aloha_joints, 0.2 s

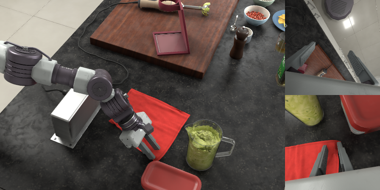R joints 98 55 -126 38 -42 2 -49, 624 -735 13, 43 -46 -78, -73 -68 0, 28. L joints 159 -4 -134 87 -39 70 -173, 447 -13 317, 0 0 -100, 0 100 0, 104. Torso joints 689. Camera 325 -1323 1025, 26 62 -74, 93 -36 2
[2.772, -0.075, -2.335, 1.526, -0.688, 1.227, -3.014, 1.00, 1.703, 0.958, -2.200, 0.665, -0.725, 0.035, -0.861, 0.27, 0.689]

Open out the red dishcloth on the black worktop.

[2.772, -0.074, -2.335, 1.527, -0.688, 1.226, -3.014, 1.00, 1.722, 1.001, -2.202, 0.697, -0.721, 0.027, -0.882, 0.27, 0.689]
